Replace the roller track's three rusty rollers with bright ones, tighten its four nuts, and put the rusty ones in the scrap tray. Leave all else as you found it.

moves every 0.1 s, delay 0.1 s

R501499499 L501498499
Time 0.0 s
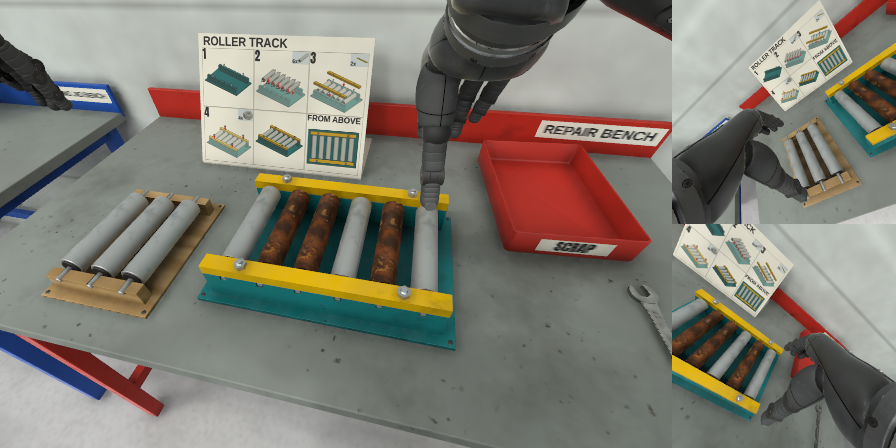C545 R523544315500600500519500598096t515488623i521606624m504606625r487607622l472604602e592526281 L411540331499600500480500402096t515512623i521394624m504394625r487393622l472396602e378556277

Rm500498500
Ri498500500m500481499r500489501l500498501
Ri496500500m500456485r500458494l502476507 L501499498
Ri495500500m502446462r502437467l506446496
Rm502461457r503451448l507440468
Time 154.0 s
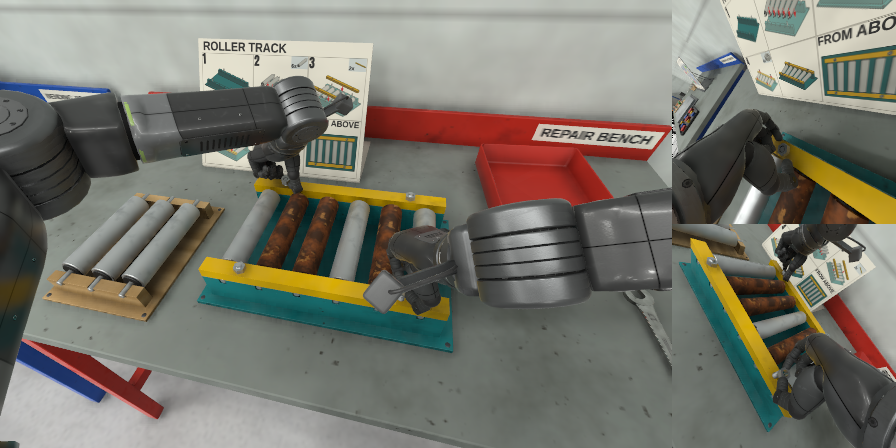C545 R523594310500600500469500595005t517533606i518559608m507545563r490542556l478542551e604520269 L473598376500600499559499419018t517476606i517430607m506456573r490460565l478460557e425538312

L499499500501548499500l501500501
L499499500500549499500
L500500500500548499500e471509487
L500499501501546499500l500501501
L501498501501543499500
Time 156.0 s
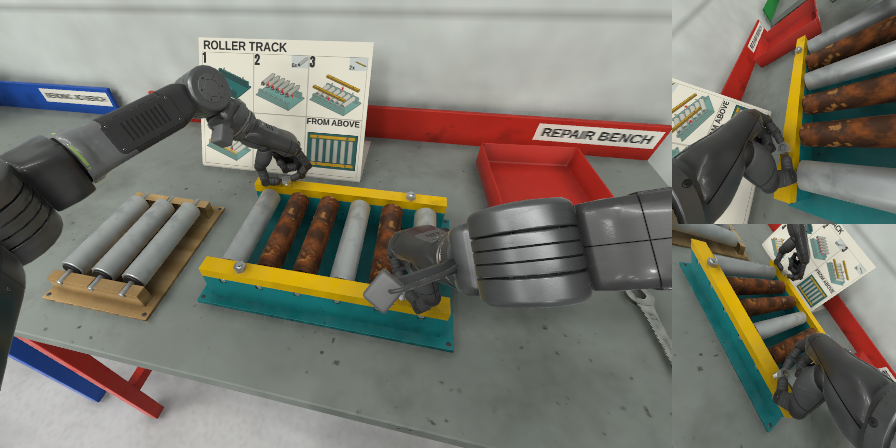C545 R523594310500600500469500595005t517533606i518559608m507545563r490542556l478542551e605520269 L473598378500600500405500469010t518471606i518437608m506456574r490459566l479461560e410553307

Lt500497500i500499500
Lt500496500i500499500
Lt500496500
Lt500498500
L500499499500489500500t500500499i500503499
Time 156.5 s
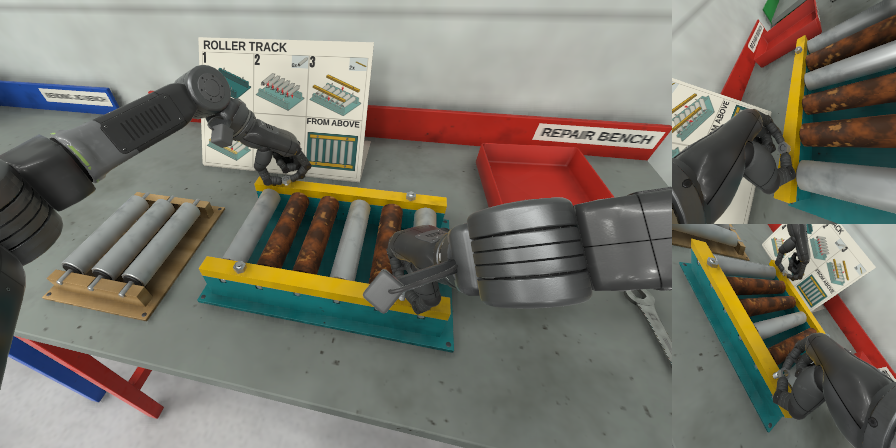C545 R523594310500600500469500595005t517533606i518559608m507545563r490542556l478542551e605520269 L473598378500600500405500469006t518467607i518437608m506456574r490459566l479461560e410552307

L500499499500474501500t501498498i501506498m500500497r500500497l500499498
L500498498500466501500t501495497i501507497l501500497
L500498498500464500500m500500497r500500497l501500497
L500498498501463499500t501494498i501506497m500500497r500500497l501499498
L500498498501463500500m500500497r500500497l501500498
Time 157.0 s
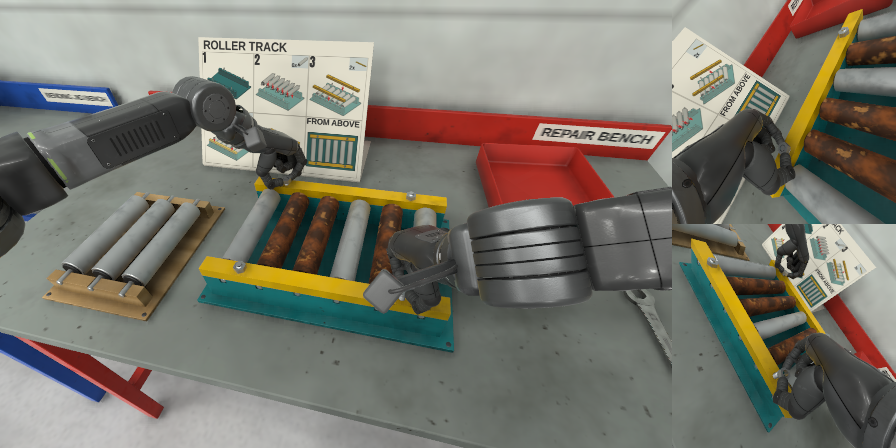C545 R523594310500600500469500595005t517533606i518559608m507545563r490542556l478542551e605520269 L472598378499600499431499428005t518467606i518439607m506456570r490459563l479461556e404549304

L500498498500464500500m500500497r500500497l500500498
L501498498500464500500m500500497r500500497l500500498
L501498498500463500500e514489507
L501498498500463500500m500500497r500499497l500499498
L501498499500464500500
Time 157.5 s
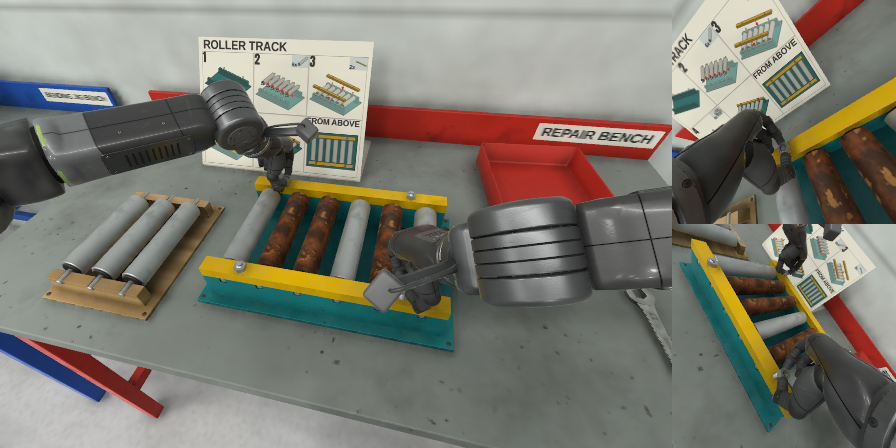C545 R523593310500600500469500595005t517533606i518559608m507545563r490542556l478542551e605519269 L472598377500600500489500401004t518467606i518439607m506456566r490460559l479460553e406543304

L501498499500463500500
Rt501504498 L501498499500463501500t500494497i501505498m500499498r499499499l500499499e531494512
L501498499499463501500
L502498499499464500500
L501501498499464500500
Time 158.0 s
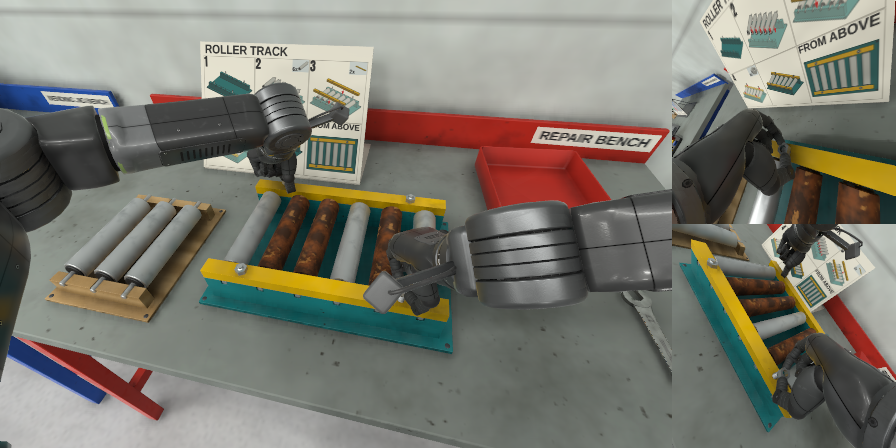C544 R523595311500600500469500595005t518533606i518559608m507545563r490542556l478542551e605520270 L473598377500600500552500415005t517467606i518440607m506455563r490458556l478459551e419541311

L501500499499475501500
hold
L500498499500498500500
L500496499
hold
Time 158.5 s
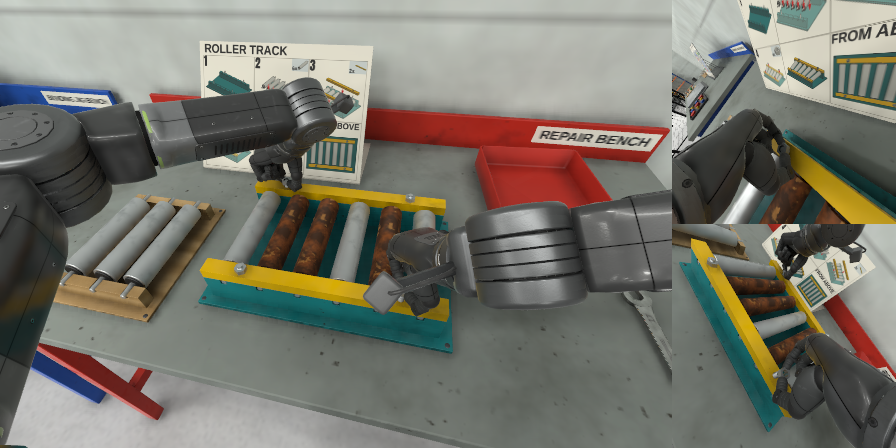C544 R523595310500600500469500595005t518533606i518559608m507545563r490542556l478542551e605520270 L474598377500600500574500433004t517467606i518440607m506455562r490458556l478459551e428542313

L500498499
L500499499499500500500
hold
hold
hold
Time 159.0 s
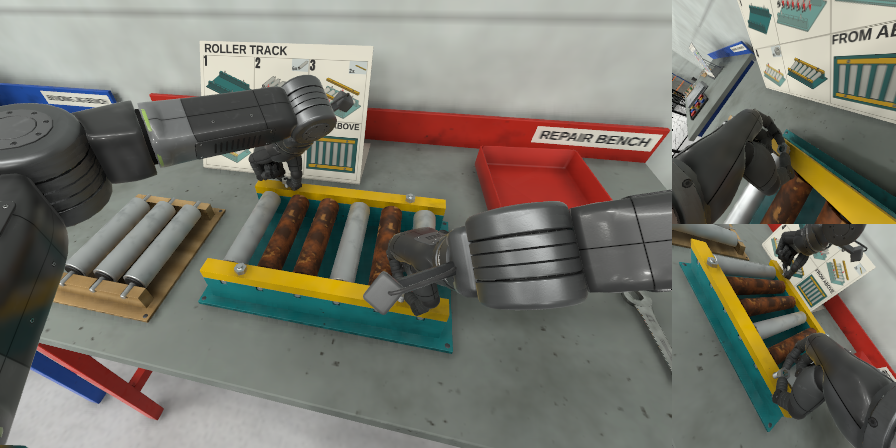C544 R523595310500600500469500595005t518533606i518559608m507545563r490542556l478542551e605520270 L474598376500600499574500433004t517467606i518440608m506455562r490458556l478459551e428542313

hold
R502492500 L500496499e499503502
R503486500 L499493499
R504484500 L499492499
R505482501 L499486499
R516492501 L495480496
